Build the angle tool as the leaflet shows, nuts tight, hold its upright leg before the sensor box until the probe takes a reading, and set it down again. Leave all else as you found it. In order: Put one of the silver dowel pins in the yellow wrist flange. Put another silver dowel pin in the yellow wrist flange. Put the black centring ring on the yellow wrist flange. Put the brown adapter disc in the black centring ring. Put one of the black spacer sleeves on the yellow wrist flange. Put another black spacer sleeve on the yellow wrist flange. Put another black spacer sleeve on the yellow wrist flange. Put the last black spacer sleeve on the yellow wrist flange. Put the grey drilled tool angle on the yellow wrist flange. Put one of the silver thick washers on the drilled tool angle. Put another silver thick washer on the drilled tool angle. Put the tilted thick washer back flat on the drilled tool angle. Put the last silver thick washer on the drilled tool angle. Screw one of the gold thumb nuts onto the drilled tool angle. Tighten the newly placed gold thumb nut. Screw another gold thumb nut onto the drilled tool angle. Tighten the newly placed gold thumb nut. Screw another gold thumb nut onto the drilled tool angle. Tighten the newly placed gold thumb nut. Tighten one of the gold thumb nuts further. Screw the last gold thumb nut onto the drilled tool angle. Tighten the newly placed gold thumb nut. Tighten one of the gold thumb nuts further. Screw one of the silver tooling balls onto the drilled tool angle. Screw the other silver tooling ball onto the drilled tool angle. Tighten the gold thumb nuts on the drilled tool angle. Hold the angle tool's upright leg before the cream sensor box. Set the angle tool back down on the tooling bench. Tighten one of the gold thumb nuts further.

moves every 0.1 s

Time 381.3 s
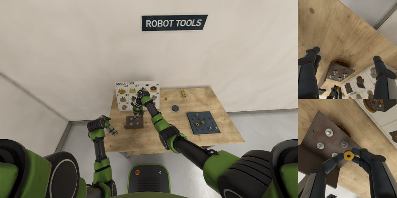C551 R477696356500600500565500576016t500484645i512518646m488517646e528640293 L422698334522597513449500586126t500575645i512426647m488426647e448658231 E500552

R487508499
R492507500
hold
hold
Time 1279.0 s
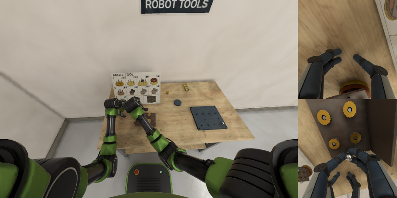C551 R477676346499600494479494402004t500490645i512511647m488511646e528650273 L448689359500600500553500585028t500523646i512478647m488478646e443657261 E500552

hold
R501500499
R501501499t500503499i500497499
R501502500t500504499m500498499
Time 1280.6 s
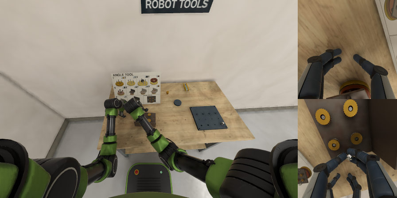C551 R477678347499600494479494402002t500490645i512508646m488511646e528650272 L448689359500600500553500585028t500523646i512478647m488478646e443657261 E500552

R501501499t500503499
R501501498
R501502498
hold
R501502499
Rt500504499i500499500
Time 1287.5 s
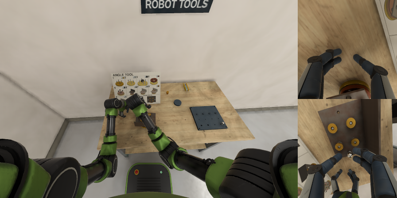C551 R482667347499600494479494402025t500479645i512521647m488521647e528650274 L448689359500600500553500585028t500523646i512478647m488478646e443657261 E500552

hold
hold
R521497502500501500500
R541494504500503500500
R560493505500508500500
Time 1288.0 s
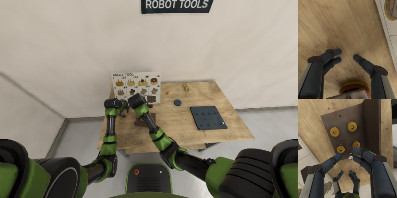C551 R487667347499600494478494403025t500479645i512521647m488521647e531650273 L448689359500600500553500585028t500523646i512478647m488478646e443657261 E500552

R568493503501512500500
R570496500501515499500
R570499497501517499500
R570500496500518499500
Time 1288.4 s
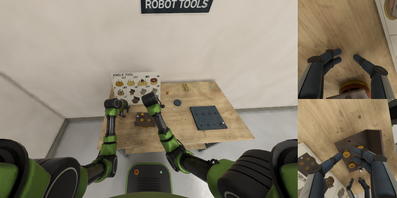C551 R507665348498600495465495407025t500479645i512521647m488521647e539653270 L448689359500600500553500585028t500523646i512478647m488478646e443657261 E500552

R570501496500518499500
R571500497501518499500
R571499497501517498500
R571499497501517498500
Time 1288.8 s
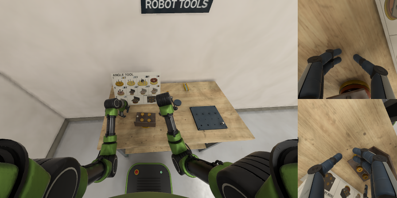C551 R530666348498600496447495415025t500479645i512521647m488521647e546655266 L448689359500600500553500585028t500523646i512478647m488478646e443657261 E500552

R570499496500517498500
R570500495500518499500
R570500494501518499500
R570502495501518499500
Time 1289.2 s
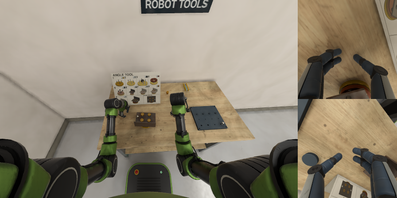C551 R552666347498600497432496427025t500479645i512521647m488521647e551656264 L448689359500600500553500585028t500523646i512478647m488478646e443657261 E500552

R569503496501518498500
R568502497501518498500
R568500497501517498500
R569500497501517499500
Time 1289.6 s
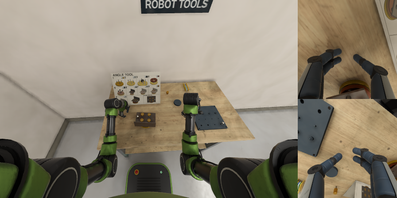C551 R573666346498600498419497441025t500479645i512521647m488521647e555656264 L448689359500600500553500585028t500523646i512478647m488478646e443657261 E500552

R571502497500517499500
R572503495500518499500
R572504494501518498500
R570506491501518498500
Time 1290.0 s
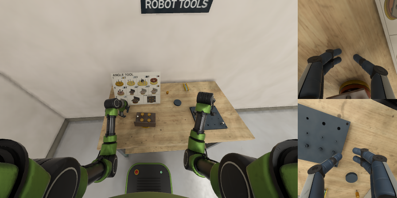C551 R596667345498600499409498458025t500479645i512521647m488521647e561655267 L448689359500600500553500585028t500523646i512478647m488478646e443657261 E500552

R569508489501518498500
R567508487501517498500
R567507486501516498500
R567506487500512499500
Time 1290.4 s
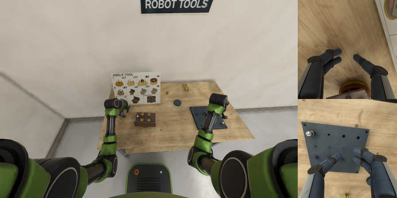C551 R617670342499600500403499476025t500479645i512521647m488521647e567654269 L447689359500600500553500585028t500523646i512478647m488478646e443657261 E500552

R567506489500508499500
R562509489
R556513489
R545517490
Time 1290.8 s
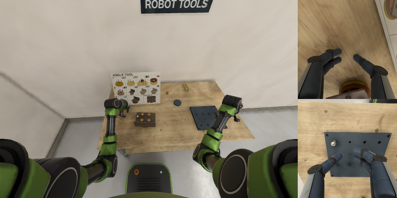C551 R638673339499600499402499483025t500479645i512521647m488521647e574652272 L447689359500600500553500585028t500523646i512478647m488478646e442657261 E500552

R535520492
R523520494
R513517496
R505511497
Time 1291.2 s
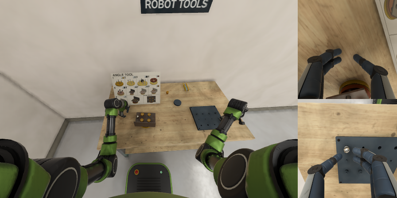C551 R647679337499600499402499483025t500479645i512521647m488521647e577651272 L447689359500600500553500585028t500523646i512478647m488478646e442657261 E500552

R501506498
hold
hold
hold
hold
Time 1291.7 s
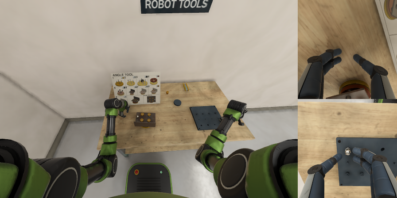C551 R648681337500600500402500483025t500479645i512521647m488521647e577651271 L447689359500600500553500585028t500523646i512478647m488478646e442657261 E500552

hold
hold
hold
R498498499
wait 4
R500500499
R500502499
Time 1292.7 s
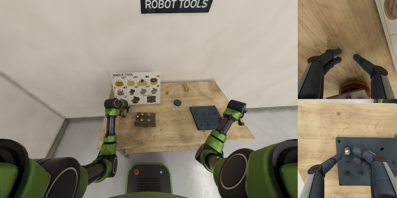C551 R647681337500600500402500483025t500479645i512521647m488521647e577651271 L447689359500600500553500585028t500523646i512478647m488478646e442657261 E500552

R501505499
R501507499
R502509499
R502511499
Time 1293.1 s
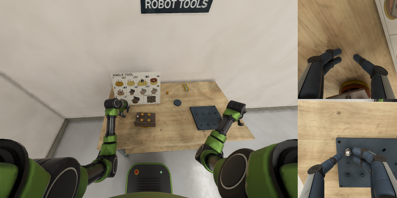C551 R648683337500600500402500483025t500479645i512521647m488521647e577652271 L447689359500600500553500585028t500523646i512478647m488478646e442657261 E500552

R501511499
R501511499
R500508499
R499506499
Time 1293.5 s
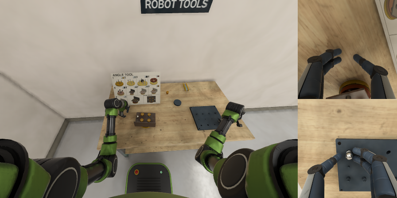C551 R648687337500600500402500483025t500479645i512521647m488521647e577652270 L447689359500600500553500585028t500523646i512478647m488478646e442657261 E500552

hold
hold
hold
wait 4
Rt500505500i500495500m500494500
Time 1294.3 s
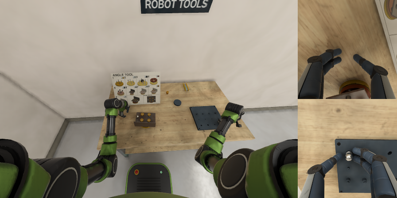C551 R648688337500600500402500483025t500479645i512521647m488521647e576652270 L447689359500600500553500585028t500523646i512478647m488478646e442657261 E500552

R500499500
Rt500505500i500495500m500494500
Rt500505500i500495500m500494500
Rt500505500i500495500m500494500
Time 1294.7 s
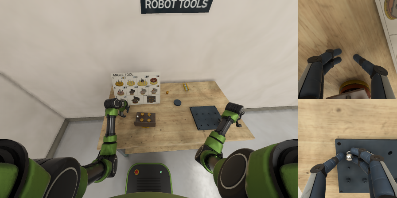C551 R648688337500600500402500483013t500485645i512516647m488514647e577652270 L447689359500600500553500585028t500523646i512478647m488478646e442657261 E500552

Rt500505500i500495500
Rt500501499i500499499m500498499
Rt500502498i500498498m500498498
Rt500501499i500499499m500499499
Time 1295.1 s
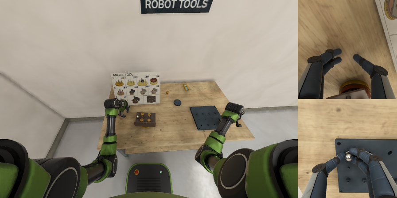C551 R648688337500600500402500483006t500488644i512513646m488510646e577652270 L447689359500600500553500585028t500523646i512478647m488478646e442657261 E500552

Rt500503499i500497499m500497499
Rt500502500i500497500
hold
Rm500498500
Ri500497499
hold
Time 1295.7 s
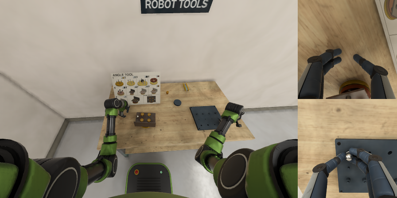C551 R648688337500600500402500483005t500489645i512513647m488509646e577652270 L447689359500600500553500585028t500523646i512478647m488478646e442657261 E500552

hold
Rt500502499
Ri500497499
hold
Ri500496499
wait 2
R500498499m500498499
R500496499
R500494499t500503499
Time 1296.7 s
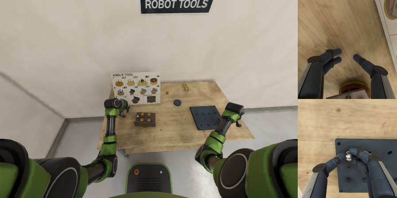C551 R648688337500600500402500483004t500489645i512512647m488509646e577652270 L447689359500600500553500585028t500523646i512478647m488478646e442657261 E500552

R499491499
R499489499
R500488499
R500489499
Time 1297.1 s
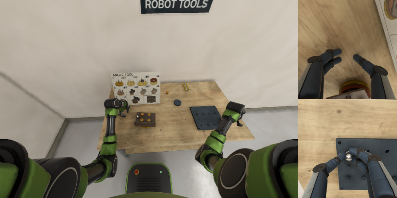C551 R648685337500600500402500483004t500489645i512512647m488509646e577652271 L447689359500600500553500585028t500523646i512478647m488478646e442657261 E500552

R500491499
R499493499
hold
hold
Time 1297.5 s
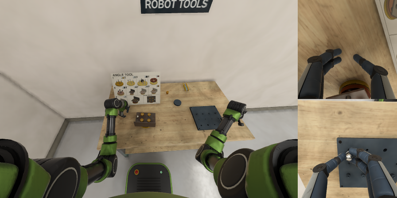C551 R648683337500600500402500483004t500489645i512512647m488509646e577651271 L447689359500600500553500585028t500523646i512478647m488478646e442657261 E500552

hold
hold
R497496499
R494492499
R489486500
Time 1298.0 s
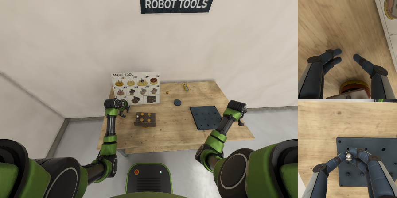C551 R647682337500600500402500483004t500489645i512512647m488509646e577651271 L447689359500600500553500585028t500523646i512478647m488478646e442657261 E500552

R485481501500498500500
R478476502500495500500
R472474503500491500500
R465477503500487501500
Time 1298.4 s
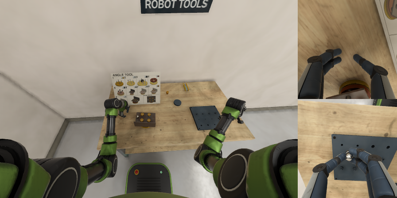C551 R641675338500600500403500477004t500489645i512512647m488509646e575652271 L447689359500600500553500585028t500523646i512478647m488478646e442657261 E500552

R458483503500484501500
R450488503500482501500
R443491502500480501500
R439493502499479501500
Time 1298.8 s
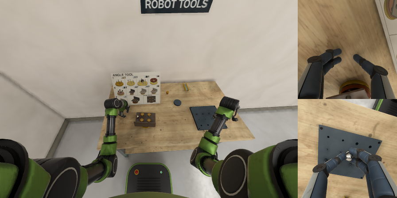C551 R625671339500600500409500458004t500489645i512512647m488509646e570654268 L447689359500600500553500585028t500523646i512478647m488478646e442657261 E500552

R437493503499478501500
R435494504499478501500
R435494505500478501500
R435495505500478501500
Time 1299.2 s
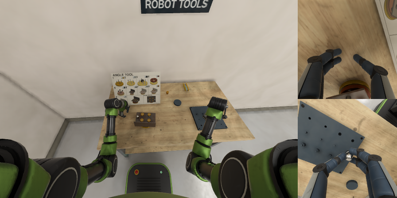C551 R605669341500600499422499438004t500489645i512512647m488509646e563656262 L448689359500600500553500585028t500523646i512478647m488478646e443657261 E500552

R435495505500477502500
R436496504500477502500i500496498
R437497503500478502500
R438498504500478501500
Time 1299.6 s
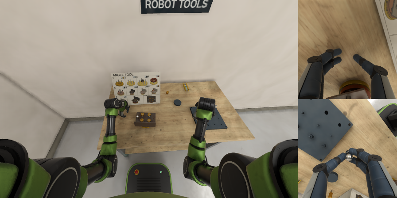C551 R585668342499600498439498421004t500489645i512512646m488509646e558657258 L448689359500600500553500585028t500523646i512478647m488478646e443657261 E500552

R438498504500478501500
R438498504499478501500
R438497504499478502500
R437497504499478502500
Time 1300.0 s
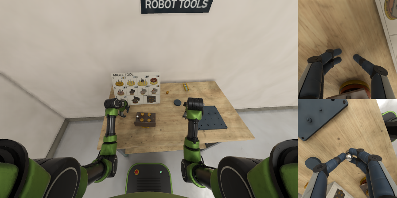C551 R566668344499600497460497408004t500489645i512512646m488509646e555658256 L448689359500600500553500585028t500523646i512478647m488478646e443657261 E500552

R436498503500478502500
R436499503500478501500
R437499502500478501500
R438499501500478501500
